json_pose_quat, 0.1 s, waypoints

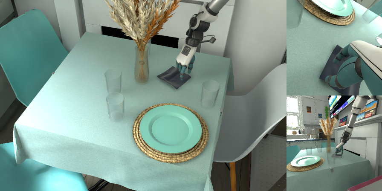R 842 27 33, -8 -15 -99, 45 88 -17, 15, tips 21 38 125, 21 93 126, 6 44 74, -10 40 66. Camera 732 1227 1046, 19 -69 -70, -96 -26 0
{"arm": {"position": [0.842, 0.027, 0.033], "rotation": [0.021, -0.232, -0.969, 0.082], "gripper": 0.015, "thumb": [0.021, 0.038, 0.125], "index": [0.021, 0.093, 0.126], "middle": [0.006, 0.044, 0.074], "ring": [-0.010, 0.040, 0.066]}}

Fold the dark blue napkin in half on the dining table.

{"arm": {"position": [0.842, 0.026, 0.044], "rotation": [0.022, -0.232, -0.969, 0.083], "middle": [0.006, 0.044, 0.075]}}
